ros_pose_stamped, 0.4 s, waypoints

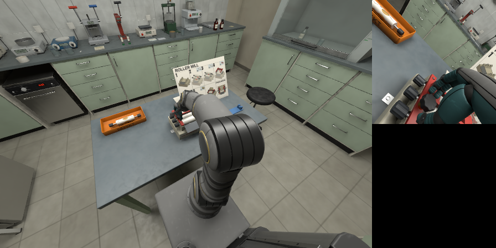R 447 -81 140, -1 0 -100, 100 -9 -1, 38, tips 13 14 104, 18 65 106, 4 65 105. Base. Head -29 50. Camera 6 121 642, 56 -32 -76, -49 -87 0
pose: {position: {x: 0.4472, y: -0.0808, z: 0.1401}, orientation: {x: -0.738, y: -0.675, z: 0.005, w: 0.005}}
gripper: {position: 0.0380}
thumb: {thumb_x: 0.0126, thumb_y: 0.0141, thumb_z: 0.1043}
index: {index_x: 0.0180, index_y: 0.0645, index_z: 0.1056}
middle: {middle_x: 0.0035, middle_y: 0.0649, middle_z: 0.1055}
base: {forward: 0.0000, left: 0.0000, turn_left: 0.000}
head: {pan: -0.511, tilt: 0.869}

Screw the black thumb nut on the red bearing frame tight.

pose: {position: {x: 0.4495, y: -0.0803, z: 0.1420}, orientation: {x: -0.461, y: -0.887, z: 0.000, w: 0.000}}
gripper: {position: 0.0376}
thumb: {thumb_x: 0.0127, thumb_y: 0.0138, thumb_z: 0.1051}
index: {index_x: 0.0180, index_y: 0.0646, index_z: 0.1056}
middle: {middle_x: 0.0030, middle_y: 0.0649, middle_z: 0.1054}
base: {forward: 0.0000, left: 0.0000, turn_left: 0.001}
head: {pan: -0.510, tilt: 0.868}
